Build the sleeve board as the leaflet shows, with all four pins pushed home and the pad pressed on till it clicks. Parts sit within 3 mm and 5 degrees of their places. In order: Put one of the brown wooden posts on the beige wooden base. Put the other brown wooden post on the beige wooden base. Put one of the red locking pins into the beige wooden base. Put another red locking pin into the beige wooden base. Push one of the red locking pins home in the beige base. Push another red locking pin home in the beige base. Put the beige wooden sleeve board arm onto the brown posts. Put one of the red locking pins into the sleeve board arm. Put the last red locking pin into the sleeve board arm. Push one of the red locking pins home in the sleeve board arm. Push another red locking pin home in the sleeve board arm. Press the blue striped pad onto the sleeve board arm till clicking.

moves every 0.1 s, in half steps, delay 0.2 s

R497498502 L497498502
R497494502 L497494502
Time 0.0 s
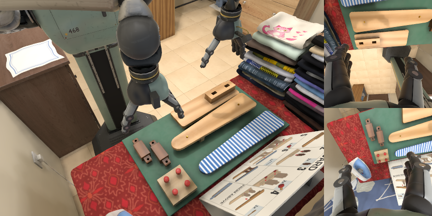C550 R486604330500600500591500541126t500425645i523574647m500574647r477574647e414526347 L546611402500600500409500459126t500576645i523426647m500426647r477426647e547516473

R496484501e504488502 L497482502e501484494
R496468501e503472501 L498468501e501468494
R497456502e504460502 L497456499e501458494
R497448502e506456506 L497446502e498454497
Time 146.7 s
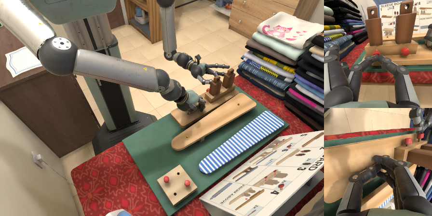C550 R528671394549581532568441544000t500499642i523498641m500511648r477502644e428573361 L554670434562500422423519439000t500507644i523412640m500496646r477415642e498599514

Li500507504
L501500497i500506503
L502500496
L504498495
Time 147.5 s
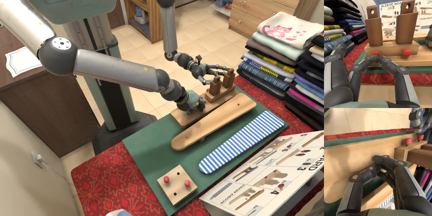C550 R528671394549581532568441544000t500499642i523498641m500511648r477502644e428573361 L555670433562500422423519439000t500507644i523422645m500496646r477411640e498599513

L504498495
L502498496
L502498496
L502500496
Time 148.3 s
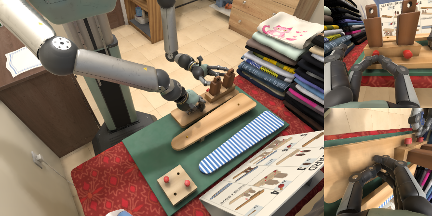C550 R528671394549581532568441544000t500499642i523498641m500511648r477502644e428573361 L556670431562500422423519439000t500507644i523423645m500496646r477411640e499600512

L506500491
L507500488
hold
L508500487
hold
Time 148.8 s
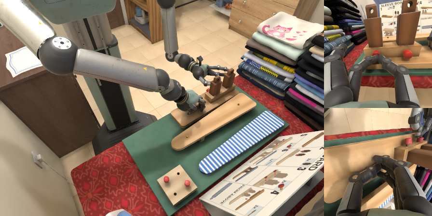C550 R528671394549581532568441544000t500499642i523498642m500511648r477502645e428573361 L556670431562500422423519439000t500507644i523423645m500496645r477411640e499600512

hold
hold
hold
L501500494
L498500501
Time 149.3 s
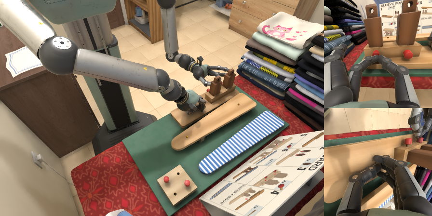C550 R528671394549581532568441544000t500499642i523498642m500511648r477502645e428573361 L557670431562500422423519439000t500507644i523423645m500496645r477411640e499600512

L494500509
L489500512
L480500506
L473498496
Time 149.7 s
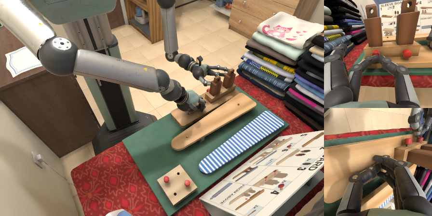C550 R528671394549581532568441544000t500499642i523498642m500511648r477502645e428573361 L555670432562500422423519439000t500507644i523423645m500496646r477411640e498600513

L468500488
L463500484
L463500484e493504497
L463498484
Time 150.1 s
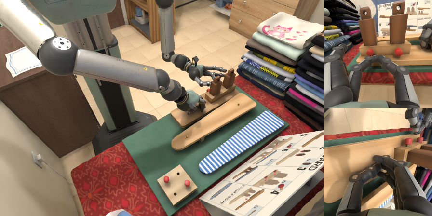C550 R528671394549581532568441544000t500499642i523498642m500511648r477502645e428573361 L549670430562500422423519439000t500507644i523423645m500496646r477411640e495600513

L466498482
L469500482
L475500481
L480500480
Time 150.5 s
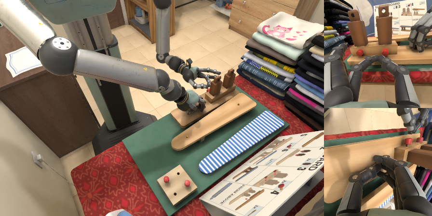C550 R528671394549581532568441544000t500499642i523498642m500511648r477502645e428573361 L541670426562500422423519439000t500507644i523423645m500496646r477411640e493601513

L485500484
L488500489
hold
hold
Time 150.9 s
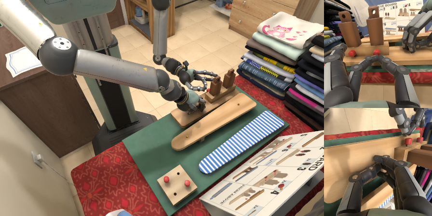C550 R528671394549581532568441544000t500499642i523498642m500511648r477502645e428573361 L538670423562500422423519439000t500507644i523423645m500496646r477411640e492602512

hold
L502500499
L502500496
L504500495
L504498495
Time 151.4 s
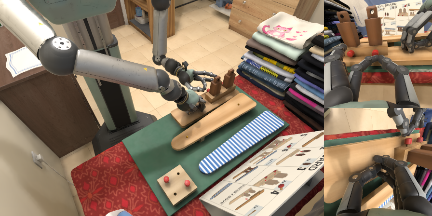C550 R528671394549581532568441544000t500499642i523498642m500511648r477502645e428573361 L538670422562500422423519439000t500507644i523423645m500496646r477411640e492602511

L504498495
L504500495
L504500495
L504500495
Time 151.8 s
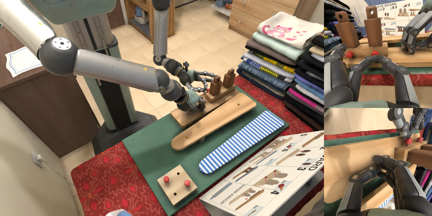C550 R528671394549581532568441544000t500499642i523498642m500511648r477502645e428573361 L539670421562500422423519439000t500507644i523423645m500496646r477411640e493603511

L502500496
L502500496
L502500496
L502500496
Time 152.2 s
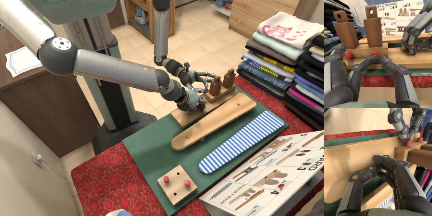C550 R528671394549581532568441544000t500499642i523498642m500511648r477502645e428573361 L539670420562500422423519439000t500507644i523423645m500496646r477411640e493603510

L502500496
L504500495
L506498494
L507498493
L506498491
hold
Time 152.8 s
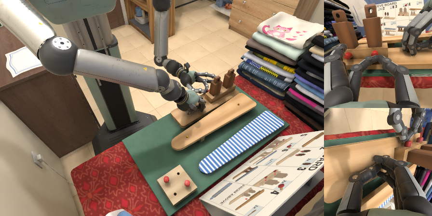C550 R528671394549581532568441544000t500499642i523498642m500511648r477502645e428574361 L540670420562500422423519439000t500507644i523423645m500497645r477411640e493603510

L506498491
Lt500480489
hold
hold
L509498492
hold
L509498489m500529481
L511498488
L510498486
hold
R496522505 L512498485
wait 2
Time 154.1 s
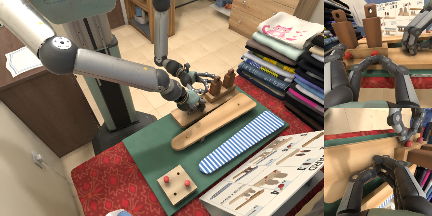C550 R528671394549581532568441544000t500499642i523499642m500511648r477503645e429574361 L540670419562500422423519439000t500508644i523423645m500497645r477411640e493603510

Lm500529482
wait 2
L503498498t500483491i500497499m500525485r500499499
L497498509t500496496i500488494m500508494r500496497
L503496512t500511500i500485492m500488500r500488491
L511496509t500516501i500482489m500481501
R497520502 L512496507i500485489
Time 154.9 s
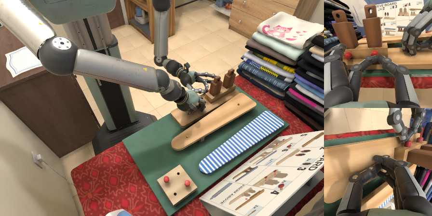C550 R528671394549581532568441544000t500499641i523499642m500511648r477503645e428574361 L539670420562500422423519439000t500509644i523416642m500496645r477412640e493603511

Lt500510501i500490492
L503500498r500496496
L504500492i500496496r500497497
L508500490e512504492
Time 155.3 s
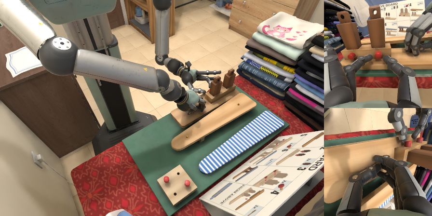C550 R528671394549581532568441544000t500499641i523499642m500511648r477503645e428574361 L541669421562500422423519439027t500523645i523400632m500478646r477400632e494602511

L507500488r500496496
L508500487i500496496r500496496
L507500488
Li500496496
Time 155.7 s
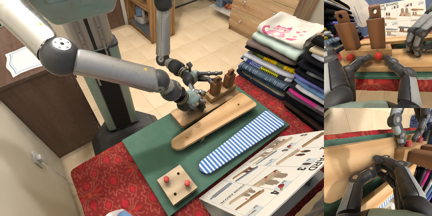C550 R528671394549581532568441544000t500499641i523499642m500511648r477503645e428574361 L543669419562500422423519439029t500524645i523400632m500477646r477400632e496603510

hold
hold
L504498495t500497500i500497497m500503500r500497497
Lt500496500m500505500
hold
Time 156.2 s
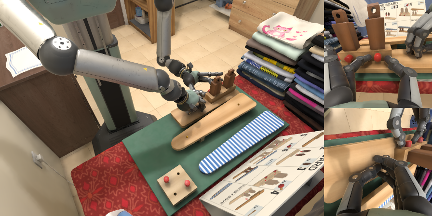C550 R528671394549581532568441544000t500499641i523499642m500511648r477503645e428574361 L543669418562500421423519439029t500524645i523400632m500477646r477400632e496603510

Lt500496500i500497497m500505500r500497497
Lt500496500m500504500
hold
Lt500496501m500501500
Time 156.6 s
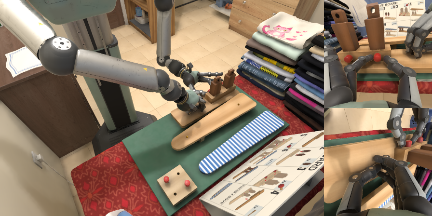C550 R528671394549581532568441544000t500499641i523499642m500511648r477503645e428574361 L543669418562500421423519440020t500521644i523401632m500483647r477401632e496603510

Lt500499500m500504499
Lt500493498i500499499m500514495r500499499
Lt500487494i500502502m500523489r500502501
Lt500489495i500505504m500520491r500505504
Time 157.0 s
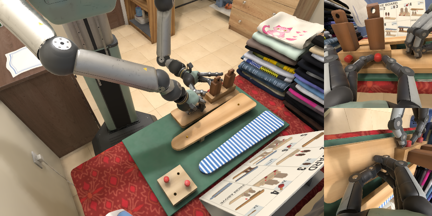C550 R528671394549581532568441544000t500499641i523499642m500511648r477503645e428574361 L543669418562500421423519439015t500518644i523401633m500485646r477402633e496603510

Lt500489496i500506504m500519492r500505504
Lt500489496i500506504m500520491r500504503
Lt500488496i500506504m500521491
Li500507504r500502501
Li500507504r500502501
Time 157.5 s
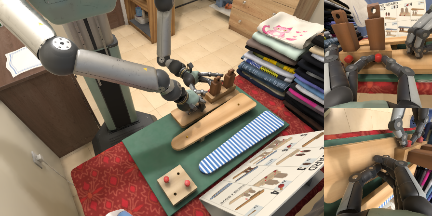C550 R528671394549581532568441544000t500499641i523499642m500511648r477503645e428574361 L543669418562500421423519439012t500517643i523409638m500487646r477409639e496603510

hold
Lt500489496i500505503m500519491r500503502
L502500499i500504502m500518492r500504503
Lt500490496r500504502
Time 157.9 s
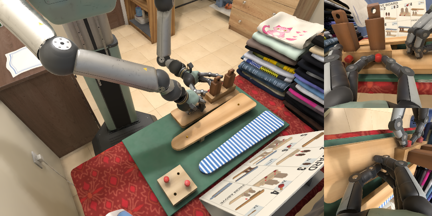C550 R528671394549581532568441544000t500499641i523499642m500511648r477503645e428574361 L543669418562500421423519439012t500517644i523416642m500487646r477411640e496603510

Lr500501500
L500500500i500502501r500498498
hold
Lt500492497i500502501m500514494
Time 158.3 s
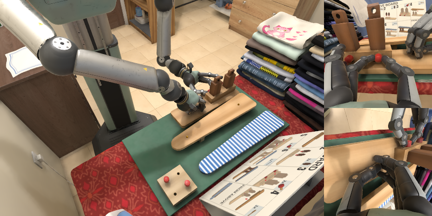C550 R528671394549581532568441544000t500499641i523499642m500511648r477503645e428574361 L543669418562500422423519439012t500517644i523420644m500487646r477416643e496603510

Lt500494498m500512495
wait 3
L498500501
hold
L498500504
Lt500496499m500507498
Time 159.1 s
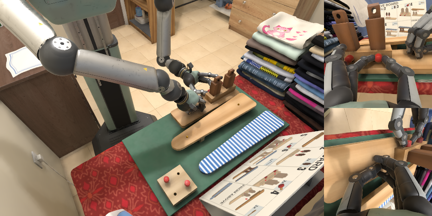C550 R528671394549581532568441544000t500499641i523499642m500511648r477503645e428574361 L543669418562500422423519439013t500517644i523421645m500486646r477416643e496603510

L498500504r500495497
Li500499499r500494496
Lt500496499i500498499
Li500497498r500495497
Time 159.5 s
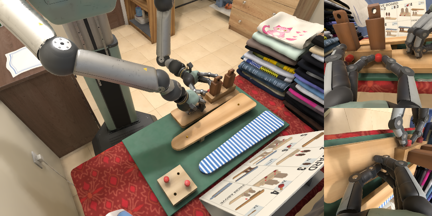C550 R528671394549581532568441544000t500499641i523499642m500511648r477503645e428574361 L543669419562500422423519439014t500518644i523422645m500486646r477415643e495603510

Li500497498m500506498
Lt500497499i500497498r500495496
Li500496498r500496497
Lm500505498r500496497
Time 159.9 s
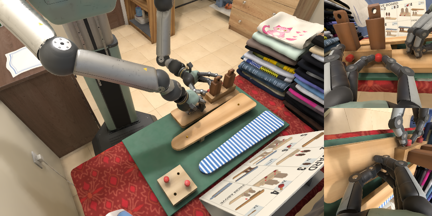C550 R528671394549581532568441544000t500499641i523499642m500511648r477503645e428574361 L543669419562500422423519439014t500518644i523418643m500486646r477412640e495603510

Li500497498r500495496
Lt500498499i500498499m500504498r500496497
L502500499t500499500i500501500m500501500r500499499
L501500497t500501500m500499500r500501500
Li500502501
L500500500t500501500r500497498
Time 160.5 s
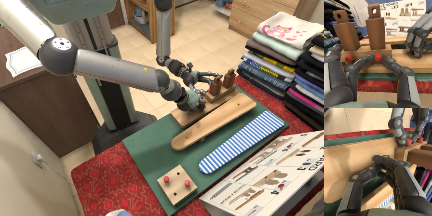C550 R528671394549581532568441544000t500499641i523499642m500511648r477503645e428574361 L543669419562500422423519439016t500518645i523416642m500485647r477414642e495603510

L496500508t500502500m500499500
L490500514t500503500m500497500r500495497
L482502512t500506500i500494497m500493500r500493495
L478504507t500505500i500490494r500492494
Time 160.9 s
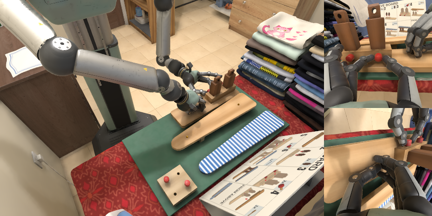C550 R528671394549581532568441544000t500499641i523499642m500511648r477503645e428574361 L542669420562500422423519439019t500520645i523417642m500483647r477415642e495602511

L485504503t500503500i500488492r500488491
Li500489492r500489492
Li500492494
Li500494496r500496497
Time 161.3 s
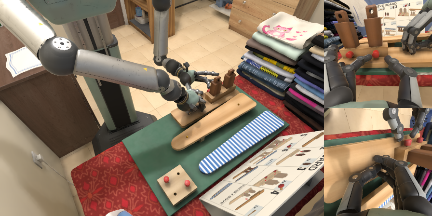C550 R528671394549581532568441544000t500499641i523499642m500511648r477503645e428574361 L539670421562500422423519439029t500525645i523405635m500478647r477407637e493603511

Lt500499500i500495496m500502500r500493494
Lt500495500m500505500
Lm500505500
Lm500505500
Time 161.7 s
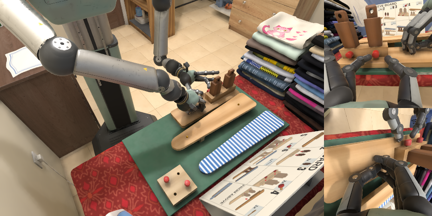C550 R528671394549581532568441544000t500499641i523499642m500511648r477503645e428574361 L539670421562500422423519439027t500524645i523399631m500479647r477399631e493603511

Lt500495500m500505500
Li500497497m500505500
Lt500496500m500505500
Lt500496500m500505500
